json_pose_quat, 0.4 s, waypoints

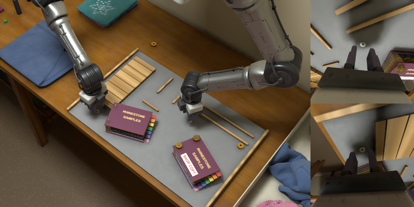R 239 -114 872, 0 0 -100, -100 -1 0, 30. L 38 184 879, 0 0 -100, 49 87 0, 30. Base. Camera 799 666 2185, -44 -38 -81, -65 76 0
{"right": {"position": [0.239, -0.114, 0.872], "rotation": [0.002, -0.711, 0.703, 0.001], "gripper": 0.030}, "left": {"position": [0.038, 0.184, 0.879], "rotation": [0.002, -0.256, -0.967, -0.001], "gripper": 0.030}, "base": [0.000, 0.000, 0.000]}

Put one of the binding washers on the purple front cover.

{"right": {"position": [0.238, -0.114, 0.840]}, "left": {"position": [0.038, 0.185, 0.879]}}
